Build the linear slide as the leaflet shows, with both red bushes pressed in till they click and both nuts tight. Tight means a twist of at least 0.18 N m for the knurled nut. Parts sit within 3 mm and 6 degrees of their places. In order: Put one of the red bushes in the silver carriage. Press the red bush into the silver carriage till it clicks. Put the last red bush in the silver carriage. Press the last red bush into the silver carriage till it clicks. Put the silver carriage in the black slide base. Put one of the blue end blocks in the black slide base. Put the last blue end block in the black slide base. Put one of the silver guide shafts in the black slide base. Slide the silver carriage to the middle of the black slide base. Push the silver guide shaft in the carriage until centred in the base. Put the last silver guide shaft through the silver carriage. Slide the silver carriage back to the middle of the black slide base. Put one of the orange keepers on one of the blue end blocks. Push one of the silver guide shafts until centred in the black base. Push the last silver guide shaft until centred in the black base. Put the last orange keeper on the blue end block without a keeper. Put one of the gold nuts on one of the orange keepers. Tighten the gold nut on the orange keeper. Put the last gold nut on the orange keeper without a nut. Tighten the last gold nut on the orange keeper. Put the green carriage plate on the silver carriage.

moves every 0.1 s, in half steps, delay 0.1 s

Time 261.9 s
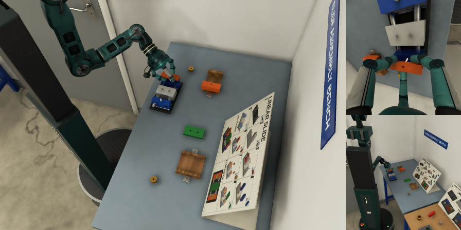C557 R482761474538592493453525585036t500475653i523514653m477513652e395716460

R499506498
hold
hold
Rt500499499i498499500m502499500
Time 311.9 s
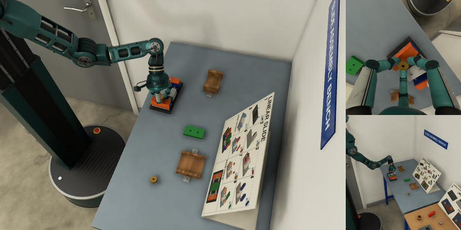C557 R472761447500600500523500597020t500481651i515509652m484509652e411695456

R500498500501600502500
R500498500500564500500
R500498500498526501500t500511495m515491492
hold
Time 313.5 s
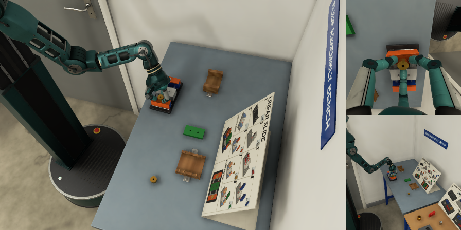C557 R472761447499600500424499565031t500477652i521512652m479512652e393707452

R500500500500394497500
R502500499500430497500
hold
hold
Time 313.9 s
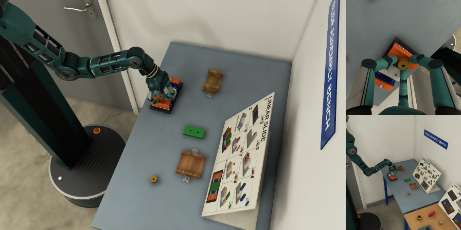C557 R472761446501600499402501519033t500475652i521512652m479512652e389709450

hold
Rt500501500i498499500m502499500
R498500501500504500500t500504500i496498500m504498500
R498500501500510500500
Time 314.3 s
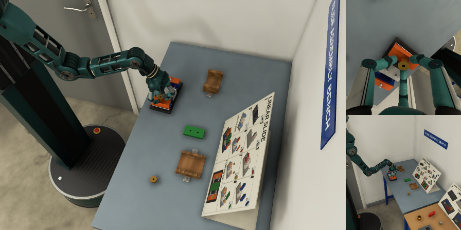C557 R472761447501600499402501520030t500476652i520512652m480512652e389709449

R498500501501520502500i496498500m504498500
R500500500501552502500t500503500i496498500m504498500
R500502500500588500500t500504500
R500500500498608501500t500499500i499500499m501500499
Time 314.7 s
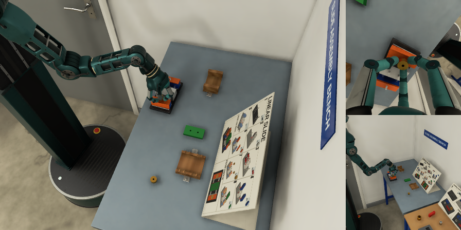C557 R472761447500600500415500553023t500479652i517510653m483510653e391708451

R501500502498614501500t500504498i493496496m506496496
R501500502500614500500t500509495i488493493m513493493
R503500500499614498500t500513494i485492492m516491491
R502498499500612500500
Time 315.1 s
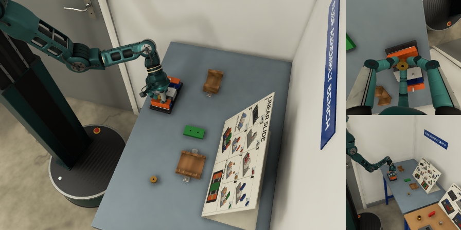C557 R472762447500600500481500598021t500480651i515509651m484509651e403702455

R502498499498612501500m514491492
R502498499501614502500i487492493
R500498497501606502500
R500498497501570502500
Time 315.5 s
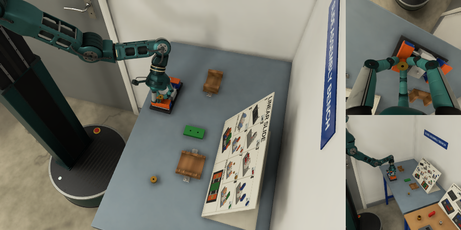C557 R472762447500600500556500583020t500480651i515509651m484509651e418689455

hold
hold
hold
R499498498501498502500t500506498i493496497m507495497
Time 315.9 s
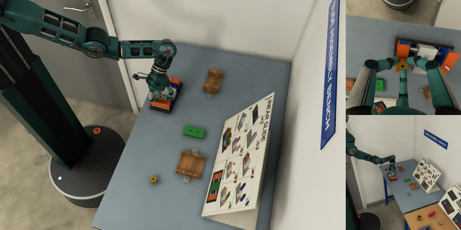C557 R472762447500600499566501575020t500480651i515509651m484509651e420686455

R499498498500488500500t500499500i499500500m501500500
R499500498502450499500i501500500m499500500
R499500498503408500500t500498500i501501500m499501500
R497500500503386500500i501501499m498501499
